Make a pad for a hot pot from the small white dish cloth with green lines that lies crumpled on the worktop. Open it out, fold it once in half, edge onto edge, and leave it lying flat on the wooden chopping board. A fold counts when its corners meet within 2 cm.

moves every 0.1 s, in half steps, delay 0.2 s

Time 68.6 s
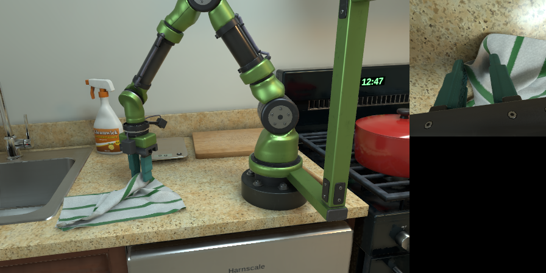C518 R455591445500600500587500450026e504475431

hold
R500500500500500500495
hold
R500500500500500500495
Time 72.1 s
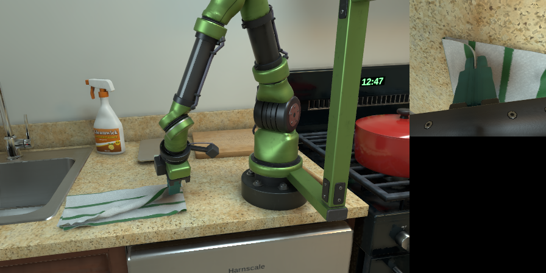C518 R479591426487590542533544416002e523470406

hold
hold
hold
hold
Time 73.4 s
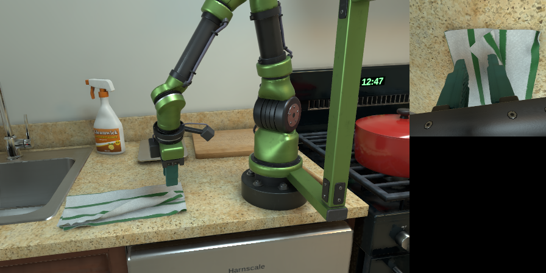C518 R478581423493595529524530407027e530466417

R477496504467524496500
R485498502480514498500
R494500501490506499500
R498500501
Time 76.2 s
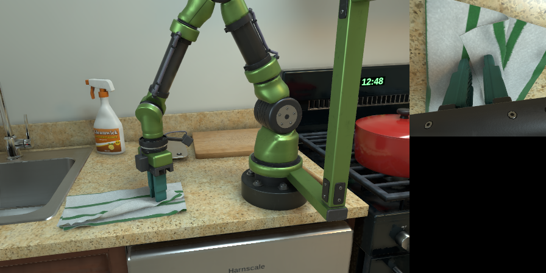C518 R470595424500600500559500419018e512472419

hold
R500500500500500500497
hold
R500500500500500500497
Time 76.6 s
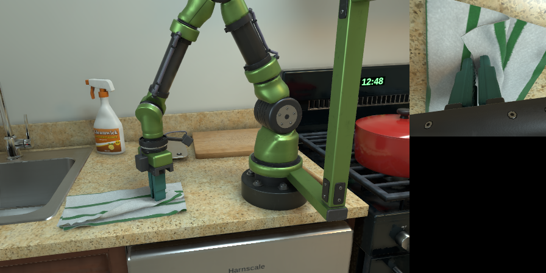C518 R470595424500600500559500419003e512472419

hold
hold
hold
R500496500500500500528
R500492500
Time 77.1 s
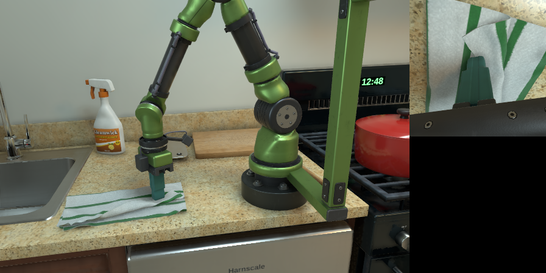C518 R470595424500600500559500419000e512472419

hold
hold
hold
hold
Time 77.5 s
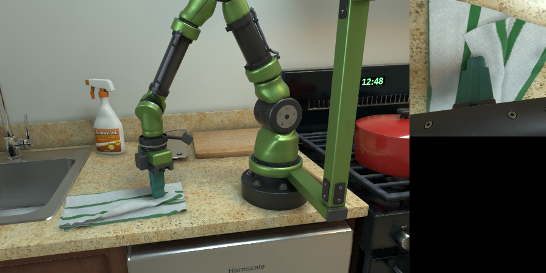C518 R470594424500600500559500419010e513471419

hold
hold
R500506500
R500510500
R500508500
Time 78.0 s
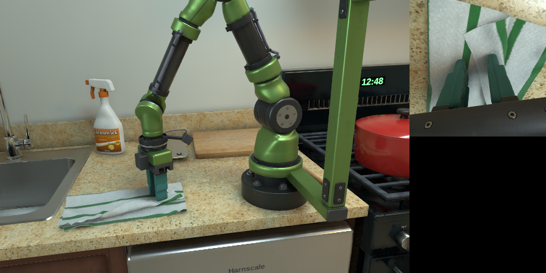C518 R470594424500600500559500419028e513471419

hold
hold
hold
R500502500500500500495
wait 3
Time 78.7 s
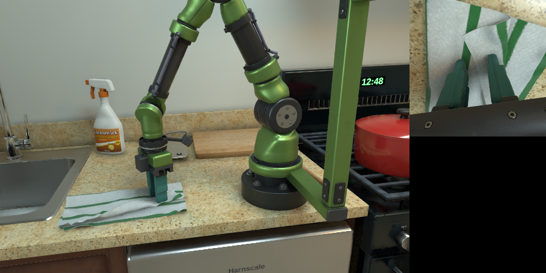C518 R470595424500600500559500419028e511472419

R500502500500500500495
hold
R500502500500500500495
hold
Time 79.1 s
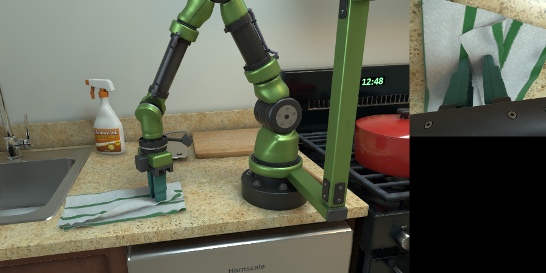C518 R470595424500600500559500419018e511472419

R500500500500500500496
hold
R500502500502500499497
hold
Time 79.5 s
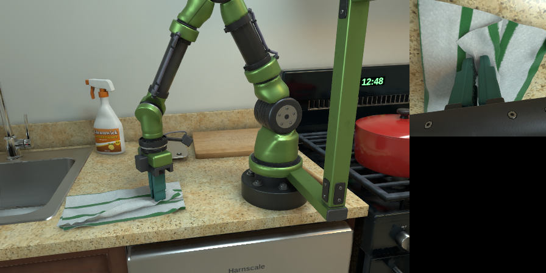C518 R470595424500600499559499419009e511472419

R501502502500500500497
hold
hold
R500502500
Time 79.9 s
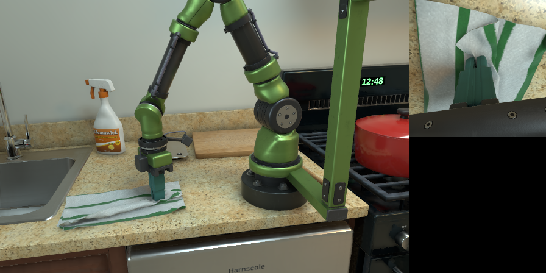C518 R470595424500600500559500419002e511472419

hold
R500502500500500500505
hold
hold
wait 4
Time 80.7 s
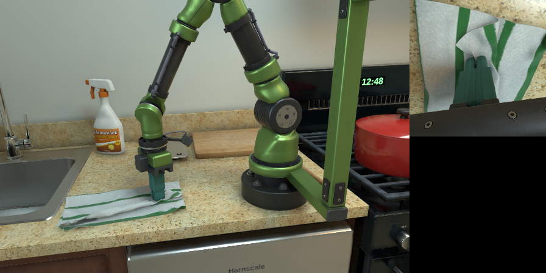C518 R470595424500600500559500419002e511472419

R503486498505506501500
R508470493509514504500
R512460484517524506500
R518458476526532508500
R522474471533534513500
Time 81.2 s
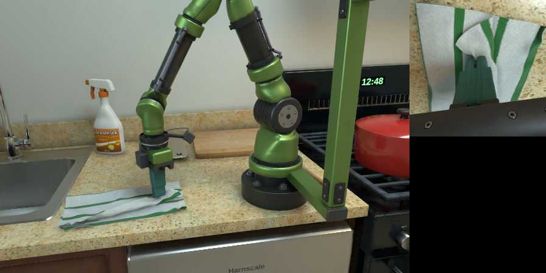C518 R471591423498600504553505415002e515470418

R522492471540534516500
R519504473538530517500
R515506475532526516500
R511504482519518510500
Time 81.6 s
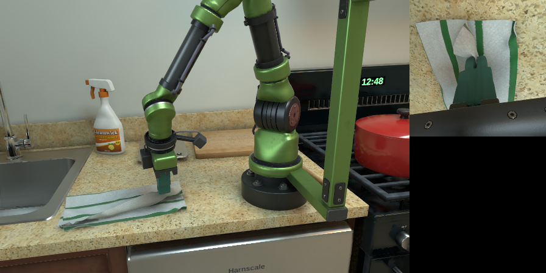C518 R476587416492594534528535410002e525470405

R505502493
hold
R502500499500500500500
hold
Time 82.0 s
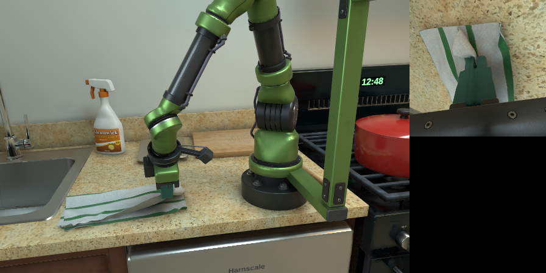C518 R477587414491590543519543412002e526472399

hold
hold
R499506498504514511500e494504494
R499512494507530524500e492508486
R502514492508540530500e490514476
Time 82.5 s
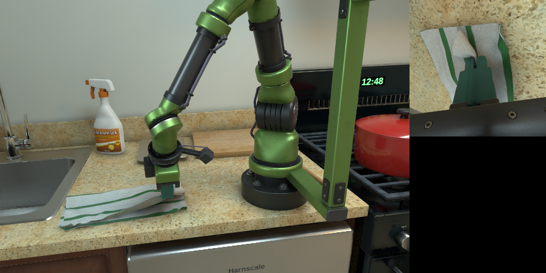C518 R477587414491590543519544412002e526472399

R502514492508544534500e488516472
R502514492507542533500e487518473
R500512493507536528500e485516479
R500506496503522517500
